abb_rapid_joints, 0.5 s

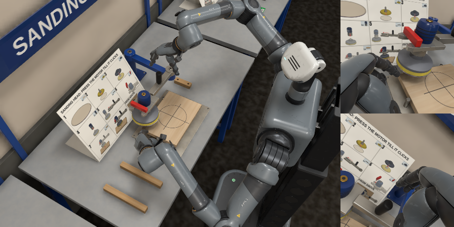R joints 105 56 -71 91 -102 89 -113, 569 -37 1151, 0 0 -100, 99 -16 0, 96, tips 17 -13 122, 29 106 124, 6 107 125, -18 107 121. L joints 10 48 6 122 84 -77 36, 515 209 984, -21 -67 -71, -97 21 9, 56, tips 17 3 124, 28 -96 125, 6 -43 74, -13 -41 67. Torso joints 605. Base. Camera 193 858 2119, 22 -56 -80, -93 -37 1
T_ROB_R: MoveAbsJ [105.1,55.7,-70.8,91.4,-101.6,88.9,-112.7], vmax, fine, tool0;
T_ROB_R: g_MoveTo 96.0;
T_ROB_R: Set_thumb [17.1,-13.0,121.8];
T_ROB_R: Set_index [29.0,105.8,123.5];
T_ROB_R: Set_middle [5.6,107.1,124.6];
T_ROB_R: Set_ring [-18.0,107.1,121.4];
T_ROB_L: MoveAbsJ [9.6,48.1,5.9,121.9,83.6,-77.1,36.3], vmax, fine, tool0;
T_ROB_L: g_MoveTo 56.3;
T_ROB_L: Set_thumb [16.6,3.2,123.7];
T_ROB_L: Set_index [28.0,-95.8,125.3];
T_ROB_L: Set_middle [5.6,-43.5,74.4];
T_ROB_L: Set_ring [-13.1,-40.7,66.6];
Set_torso [604.6];
Set_base [0.0,0.0,0.0];

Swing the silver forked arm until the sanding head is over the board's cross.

T_ROB_R: MoveAbsJ [100.2,53.7,-74.1,90.5,-106.4,83.8,-110.2], vmax, fine, tool0;
T_ROB_R: g_MoveTo 63.3;
T_ROB_R: Set_thumb [16.8,7.4,123.9];
T_ROB_R: Set_index [27.0,84.6,124.9];
T_ROB_R: Set_middle [5.6,85.1,124.6];
T_ROB_R: Set_ring [-16.1,86.8,120.9];
T_ROB_L: MoveAbsJ [9.6,48.1,6.0,122.0,83.7,-77.1,36.3], vmax, fine, tool0;
T_ROB_L: Set_thumb [16.5,3.2,123.7];
T_ROB_L: Set_index [27.7,-95.0,125.3];
T_ROB_L: Set_middle [5.6,-43.5,74.6];
T_ROB_L: Set_ring [-13.2,-40.7,66.7];
